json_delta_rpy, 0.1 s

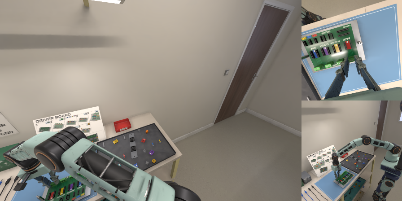R 477 485 54, 0 1 -100, 1 100 1, 22. Base. Camera 1 96 742, 78 -38 -51, -44 -90 0

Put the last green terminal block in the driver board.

{"arm": {"position": {"x": 0.2, "y": 2.2, "z": -0.5}, "grip": 0.00}}
